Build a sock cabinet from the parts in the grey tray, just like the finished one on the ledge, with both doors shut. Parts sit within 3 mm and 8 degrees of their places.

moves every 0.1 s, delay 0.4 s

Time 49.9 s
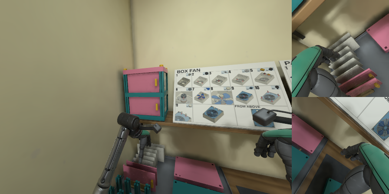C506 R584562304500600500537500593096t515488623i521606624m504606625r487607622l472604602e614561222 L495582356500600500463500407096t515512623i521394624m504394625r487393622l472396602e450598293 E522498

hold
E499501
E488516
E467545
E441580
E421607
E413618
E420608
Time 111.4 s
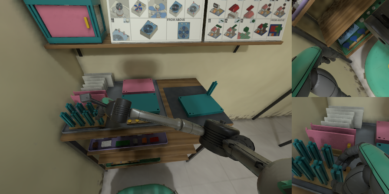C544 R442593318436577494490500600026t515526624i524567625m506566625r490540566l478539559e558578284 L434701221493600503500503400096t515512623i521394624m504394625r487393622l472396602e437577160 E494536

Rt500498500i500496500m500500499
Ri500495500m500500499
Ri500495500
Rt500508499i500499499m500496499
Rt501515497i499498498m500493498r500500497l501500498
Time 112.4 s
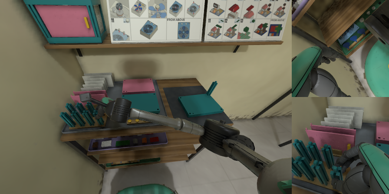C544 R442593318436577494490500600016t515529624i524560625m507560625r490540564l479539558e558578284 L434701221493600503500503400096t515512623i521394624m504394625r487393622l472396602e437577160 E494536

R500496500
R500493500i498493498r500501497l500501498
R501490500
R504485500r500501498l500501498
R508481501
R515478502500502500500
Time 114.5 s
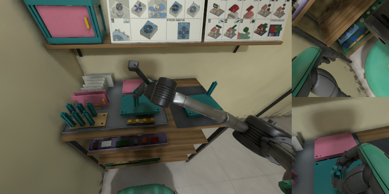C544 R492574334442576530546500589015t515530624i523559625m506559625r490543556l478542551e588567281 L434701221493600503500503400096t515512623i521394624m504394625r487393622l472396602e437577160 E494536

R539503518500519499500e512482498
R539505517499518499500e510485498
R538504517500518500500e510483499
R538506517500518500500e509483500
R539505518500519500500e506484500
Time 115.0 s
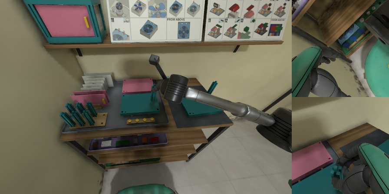C544 R513574343455576547572500569015t515530624i523559625m506559625r490543556l478542551e597556280 L434700221493600503500503400096t515512623i521394624m504394625r487393622l472396602e437577160 E494536

R539505518499519500500e504486500
R538505517499518499500e503488501
R537506517500517499500e502489502
R533508515500515500500t500516495e502490501
R528510513500511500500
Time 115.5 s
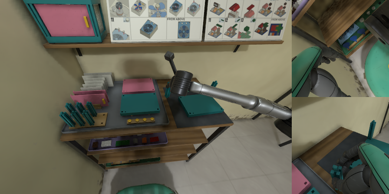C544 R534577353473576559591501542015t515530624i523559625m506559625r490543556l478542551e601548279 L434700221493600503500503400096t515512623i521394624m504394625r487393622l472396602e437577160 E494536

R521512508500506500500
R515513505500503500500
R510511503
R506507503
R502503501
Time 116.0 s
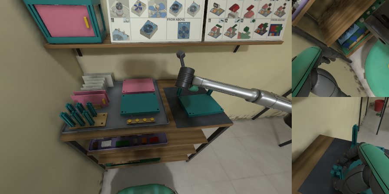C544 R552582361488577563598500518015t515530624i523559625m506559625r490543556l478542551e602545279 L434701221493600503500503400096t515512623i521394624m504394625r487393622l472396602e437577160 E494536

hold
hold
hold
R500500500500500499500
R501500501500501499500
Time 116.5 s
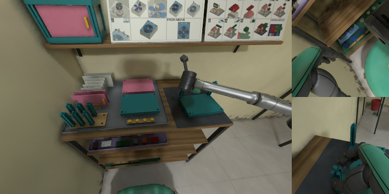C544 R556586362489577563599500516015t515530624i523559625m506559625r490543556l478542551e603546278 L434700221493600503500503400096t515512623i521394624m504394625r487393622l472396602e437577160 E494536

R501501501500502499500
R500501500500503499500
R499502500
R500503500
R501504500
R500503500
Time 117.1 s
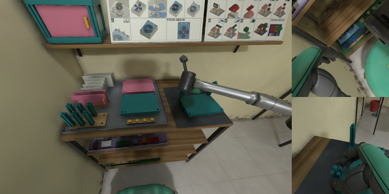C544 R556586362492577564599499514015t515530624i523559625m506559625r490543556l478542551e602546279 L434700221493600503500503400096t515512623i521394624m504394625r487393622l472396602e437577160 E494536

R500503500
R500504500
R500504500
R500504500
R500503499
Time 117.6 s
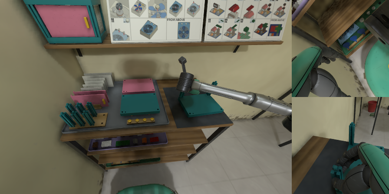C544 R556588362493577564599499513015t515530624i523559625m506559625r490543556l478542551e602547279 L434700221493600503500503400096t515512623i521394624m504394625r487393622l472396602e437577160 E494536

R500503499
R500503500
R500504500
R500500500
Rt499515495
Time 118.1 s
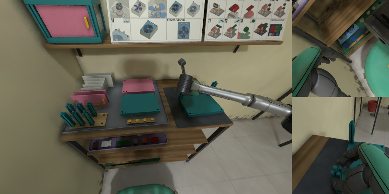C544 R556590362493577564599499513015t515530624i523559625m506559625r490543556l478542551e602547279 L434701221493600503500503400096t515512623i521394624m504394625r487393622l472396602e437577160 E494536

hold
hold
hold
hold
R500502500
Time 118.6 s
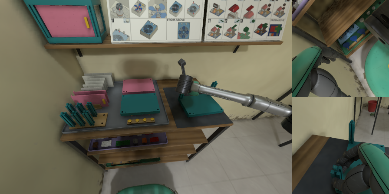C544 R556590362493577564599499513015t515530624i523559625m506559625r490543556l478542551e602547279 L434701221493600503500503400096t515512623i521394624m504394625r487393622l472396602e437577160 E494536

R500504500
R500505500
R500506500
hold
hold
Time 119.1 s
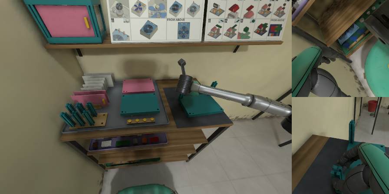C544 R556590362493577564599499513015t515530624i523559625m506559625r490543556l478542551e602548279 L434701221493600503500503400096t515512623i521394624m504394625r487393622l472396602e437577160 E494536

R500503500
R500500500
R500500500
R500500500
hold
hold
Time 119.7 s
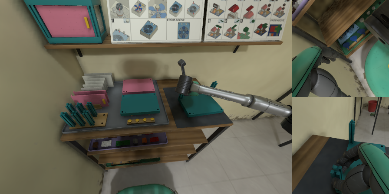C544 R556590362493577564599499513015t515530624i523559625m506559625r490543556l478542551e602548279 L434701221493600503500503400096t515512623i521394624m504394625r487393622l472396602e437577160 E494536

Rt500508498i500497499m500495498
Rt501500500i500499500m500499500
Rt500499500i500501500m500501500
Rt500499500i500502500m500502500
Rt499499500i500503500m500502500
Rt499498500i500503500m500503500
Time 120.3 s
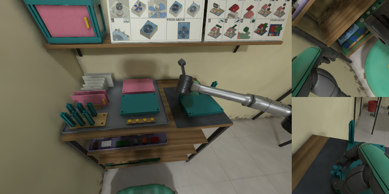C544 R556590362493577564599499513016t515528624i523559625m506560625r490543556l478542551e602547279 L434700221493600503500503400096t515512623i521394624m504394625r487393622l472396602e437577160 E494536

Rt500492500i500510500m500510500r500500503l501498502
Rt500493500i500510500m500510500r500499504l500499503
Rt500496500r500498507l501498505
Rl500499504
Rt500501500r500501503
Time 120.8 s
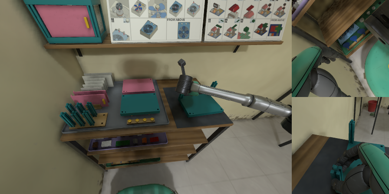C544 R556590362493577563599499513022t515526624i523563625m506563625r490543556l478542551e602548279 L434700221493600503500503400096t515512623i521394624m504394625r487393622l472396602e437577160 E494536

Rr500500502l500500502
Rr500500502
Rl500500502
Rr500500501
Rr500499501
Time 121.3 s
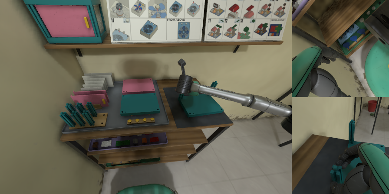C544 R556590362493577564599499513036t515521624i523572625m506572625r490541565l478540559e602548279 L434700221493600503500503400096t515512623i521394624m504394625r487393622l472396602e437577160 E494536

Rl501499501
R500498499i500499500m500499500
R500495497t501505499i500497499m500497499r500500499l501500499
R501491494t500502500i500498500m500498500r500501500l500501500
R501487491t500503500i500498500m500498500l500501500
R499483487t500508499i500496500m500496499r500500498l500500498
R494480484t500500501i500499500m500499500r500499500l500499500
R486479481500499500500i500501500m500501500e500487503
R477478478500498500500e496481509
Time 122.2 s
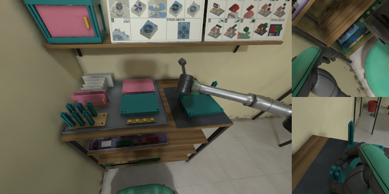C544 R556588361493577564599499513031t515524624i523570625m506570625r490540566l479540559e603546278 L434700221493600503500503400096t515512623i521394624m504394625r487393622l472396602e437577160 E494536

R470481479499495499500t500498500e493479511
R467487483499490499500e493482509
R466491488500485500500e495487506
R467496490499482501500
R467496492499481501500
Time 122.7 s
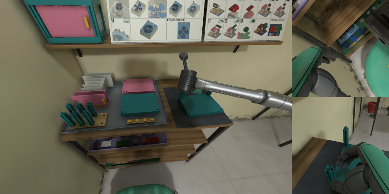C544 R549577351491577564599499515030t515525625i523570625m506569625r490540566l479539559e603539280 L434700221493600503500503400096t515512623i521394624m504394625r487393622l472396602e437577160 E494536

R467496493500481501500
R467497493500481500500
R467496493500480500500
R467495494500480501500
R468495494500481501500
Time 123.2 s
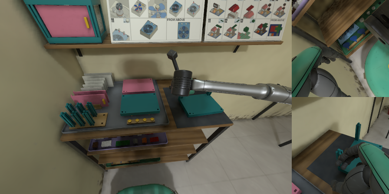C544 R529574345472577557589499545031t515524624i523570625m506570625r490540566l479539559e601536282 L434700221493600503500503400096t515512623i521394624m504394625r487393622l472396602e437577160 E494536

R468496494500481501500
R468496494500481500500
R467496494500481500500
R466496494500481501500
R463498494499481501500
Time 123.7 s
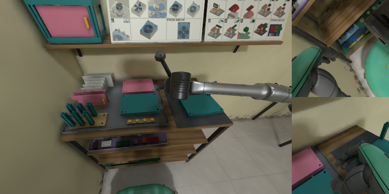C544 R512572341454577544569499573031t515524624i523570625m506570625r490540566l479539559e599536283 L434701221493600503500503400096t515512623i521394624m504394625r487393622l472396602e437577160 E494536

R460500494499482501500e485498511
R456503494500483500500e479499515
R453506494500485500500e474502517
R450508494500486500500e469505517
R449508495500486501500e467505516
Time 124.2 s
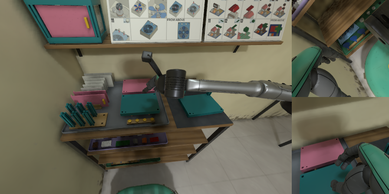C544 R492570338442577526541500591031t515524624i523570625m506570625r490540566l479539559e594535287 L434701221493600503500503400096t515512623i521394624m504394625r487393622l472396602e436577160 E494536

R449509495500485501500
R449510495500485500500
R449508495500486500500
R449508494500486501500
R453510495500488501500
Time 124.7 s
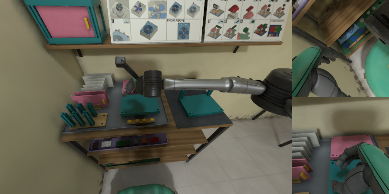C544 R469574335437577511518500598031t515524624i523570625m506570625r490540566l479539559e578537296 L434701221493600503500503400096t515512623i521394624m504394625r487393622l472396602e437577160 E494536

R459513496500491500500
R467517496500495500500
R475520497
R482522498
R485520499
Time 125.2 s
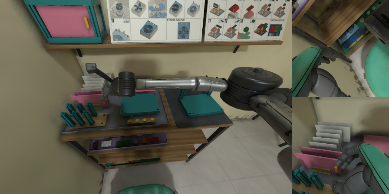C544 R444579331436577495494501600031t515524624i523570625m506570625r490540566l479539559e560540300 L434701221493600503500503400096t515512623i521394624m504394625r487393622l472396602e437577160 E494536

R487517499
R489515499
R491511499
R494507499
R496504499
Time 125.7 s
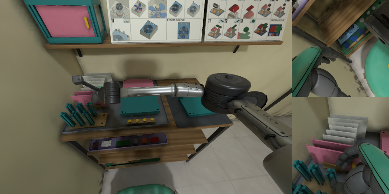C544 R432589330436577493491501600031t515524624i523570625m506570625r490540566l479539559e549545300 L434701221493600503500503400096t515512623i521394624m504394625r487393622l472396602e437577160 E494536

hold
hold
hold
R501499501501499501500
R502499502t500503500i500498500m500498500
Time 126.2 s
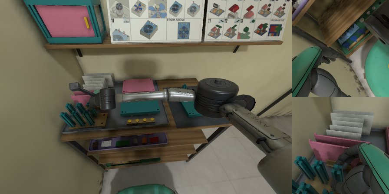C544 R429593330436577494491501600031t515524624i523570625m506570625r490540566l479539559e546547299 L434701221493600503500503400096t515512623i521394624m504394625r487393622l472396602e437577160 E494536

Rt500506500i500496500m500496500
Ri500496500m500496500
Rt500505500i500496500m500496500
Rt500504500i500496500m500496500
Rt500504500i500496500m500496500
Rt500499500i500495500m500496500
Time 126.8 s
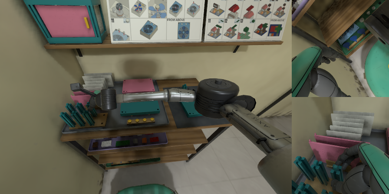C544 R429593330436576494490500599023t515529624i523566625m506566625r490540566l479539559e547548299 L434701221493600503500503400096t515512623i521394624m504394625r487393622l472396602e437577160 E494536

Rt500504499i500499500m500499500
Rt501512496i500497498m500497498r500501498l500501498
Rt502519494i499495498m500495497r500500497l501500497
Ri499493497m500493496r500500497l501500497
Ri499492498m500492497r500500497l501501497
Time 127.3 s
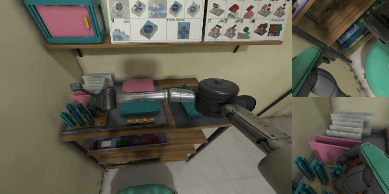C544 R429593330436576494490500600018t515529625i523562626m506562625r490540566l479539559e547548299 L434701221493600503500503400096t515512623i521394624m504394625r487393622l472396602e437577160 E494536

Rr500500497l500500498
Rr500500497l500500498
Rr500500497l500500498
hold
Rm499492497r500501498l500501498
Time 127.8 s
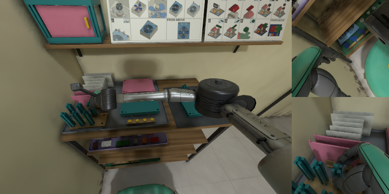C544 R429593330436576494490500600015t515533624i524563625m507563625r490540562l479540555e547548299 L434701221493600503500503400096t515512623i521394624m504394625r487393622l472396602e437577160 E494536

R500499500
R500498500
R500496500r500501499l500501499
R500493500
R501489500
R504484500r499501499
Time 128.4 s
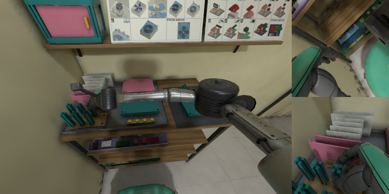C544 R429593330436576494490500600015t515533624i524563625m506563625r490541558l479540552e547548299 L434701221493600503500503400096t515512623i521394624m504394625r487393622l472396602e437577160 E494536

R509480501
R517478501500502500500
R526479503500504500500
R536483502500507500500
R544487503500511500500
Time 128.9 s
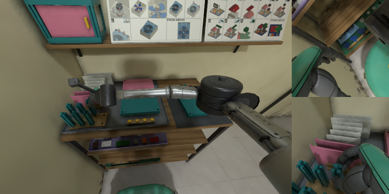C544 R431587330436576494490500600015t515533624i524563625m506563625r490542556l478541551e549544300 L434701221493600503500503400096t515512623i521394624m504394625r487393622l472396602e437577160 E494536

R549491503500514500500e537494496
R551493503500515500500e537494494
R552494503499515500500
R552494504499515500500
R552493504500515500500
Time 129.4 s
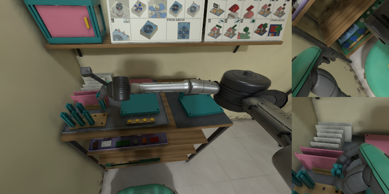C544 R450578332435576504506499600015t515533624i524563625m506563625r490542556l478541551e565540300 L434701221493600503500503400096t515512623i521394624m504394625r487393622l472396602e437577160 E494536

R552493503500515500500
R552494503500515499500
R552495503499515499500
R551495503499516500500
R552496503500516500500
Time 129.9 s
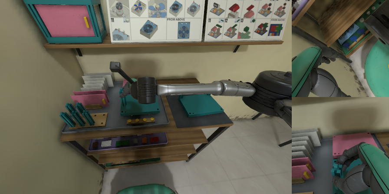C544 R477575334438576521532500595015t515533624i524563625m506563625r490542556l478541551e583538294 L434700221493600503500503400096t515512623i521394624m504394625r487393622l472396602e437577160 E494536

R552498502500516500500
R552499501500517499500e526494478
R552500500500518499500
R552500500500518500500
R552501501499517500500
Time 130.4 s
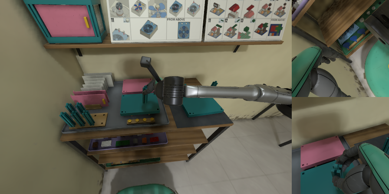C544 R504572336446576537556500583015t515533624i524563625m506563625r490542556l478541551e599537283 L434700221493600503500503400096t515512623i521394624m504394625r487393622l472396602e437577160 E494536

R552500501499517500500
R552501501500517499500
R551501500500517499500
R551501501500517500500
R551501501500516500500
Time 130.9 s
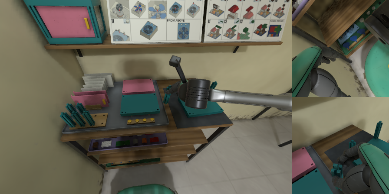C544 R531573337460576551579500562015t515533624i524563625m506563625r490542556l478541551e611536271 L434701221493600503500503400096t515512623i521394624m504394625r487393622l472396602e436578160 E494536

R552503501500514500500
R553504502500511500500
R553506502500509500500
R552507502500507500500
R551507501500506499500
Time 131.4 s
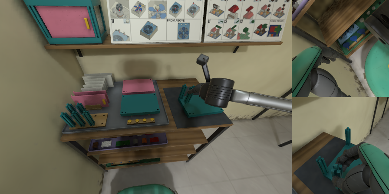C544 R558574337475576560593500537015t515533624i524563625m506563625r490542556l478541551e619534256 L434701221493600503500503400096t515512623i521394624m504394625r487393622l472396602e437577160 E494536

R551507500500506499500
R551507500500507500500t502514495i498491497r500501499e504498472
R550508501500506500500
R545509502500505500500
R537510503500504500500
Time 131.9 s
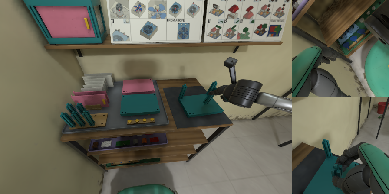C544 R585577338484576563597500525015t515533624i524563625m506563625r490542556l478541551e624531238 L434701221493600503500503400096t515512623i521394624m504394625r487393622l472396602e436577160 E494536

R526514503
R518515504
R511512503
R506507503
R502503501
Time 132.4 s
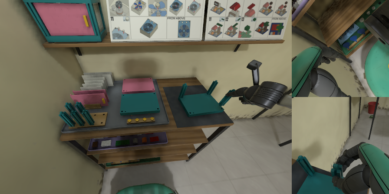C544 R607583339488576564598501518015t516533624i523562625m506562625r490543556l478541551e624529229 L434700220493600503500503400096t515512623i521394624m504394625r487393622l472396602e437576159 E494536

hold
hold
hold
hold
hold
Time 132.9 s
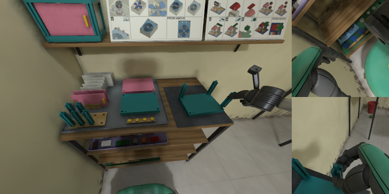C544 R610585340488576564598500517015t516533624i523562625m506562625r490543556l478541551e625529229 L434700220493600503500503400096t515512623i521394624m504394625r487393622l472396602e437576159 E494536

hold
R499500500
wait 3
R500500500500501499500
R499500499500502498500
R499500498500502498500
R498499498500502497500
R498499498499502497500
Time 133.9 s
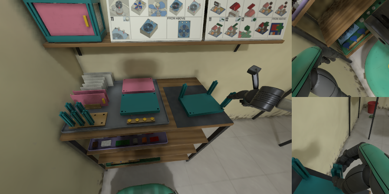C544 R610585340490576564599500517015t516533624i523562625m506562625r490543556l478541551e624529230 L434700220493600503500503400096t515512623i521394624m504394625r487393622l472396602e437576159 E494536

R498499499499502497500t501514496
R499501499500502498500
R499502499
R500503500
R500504500
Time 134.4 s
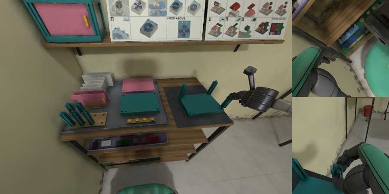C544 R609585339496577564599495513015t516532624i523562625m506562625r490543556l478541551e624530232 L434700220493600503500503400096t515512623i521394624m504394625r487393622l472396602e437576159 E494536

R500504500
R500504500
R500503500
R500504500
R500504500
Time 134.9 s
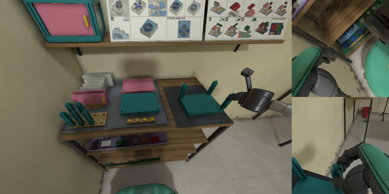C544 R609587339496577564599495512015t515532624i523562625m506562625r490543556l478541551e624530233 L434700220493600503500503400096t515512623i521394624m504394625r487393622l472396602e437576159 E494536

R500504500
R500504500
R499505500
R500500500
hold
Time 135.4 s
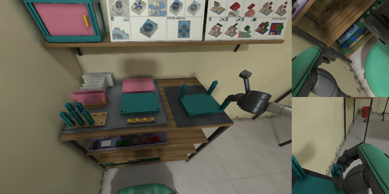C544 R609589339496577564599495512015t516532624i523562625m506562625r490543556l478541551e624530233 L434700220493600503500503400096t515512623i521394624m504394625r487393622l472396602e437576159 E494536

Rt499515496i499493498m500493497
hold
hold
hold
R500502500
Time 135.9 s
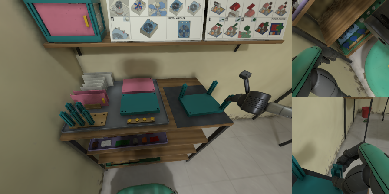C544 R609589339496577564599495512015t515532624i523562625m506562625r490543556l478541551e624530233 L434700220493600503500503400096t515512623i521394624m504394625r487393622l472396602e437576159 E494536

R500504500
R500505500
R500506500
R500506501
hold
R500502501
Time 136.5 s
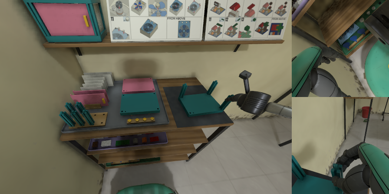C544 R609589339496577564599494512014t516533624i523562625m507562625r490543556l478541551e624530234 L434700221493600503500503400096t515512623i521394624m504394625r487393622l472396602e437576160 E494536

R500500500
R500499501
hold
hold
hold
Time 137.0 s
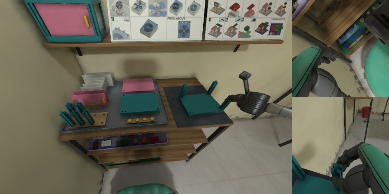C544 R609589339496577564599495512015t516533624i523562625m507562625r490543556l478541551e624530233 L434700220493600503500503400096t515512623i521394624m504394625r487393622l472396602e437576160 E494536

Rt500507498i500496499m500496499
Rt501500500i500500501m500499500
Rt500499500i500501500m500501500
Rt500499500i500502500m500502500
Rt499498499i500502499m500502499
